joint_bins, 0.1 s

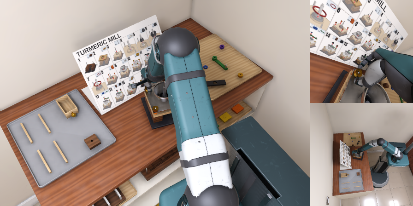R joints 106 54 95 -6 -1, -95 -605 102, -1 0 -100, -26 -96 0, 15, tips 11 25 124, 19 67 126, 7 43 70. Torso joints 861. Base. Camera 261 133 1029, -29 -55 -78, -88 48 -1

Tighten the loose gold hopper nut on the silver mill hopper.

128 128 128 128 128 15 126 130 128 129 126 128 128 128 128 128 128 128 128
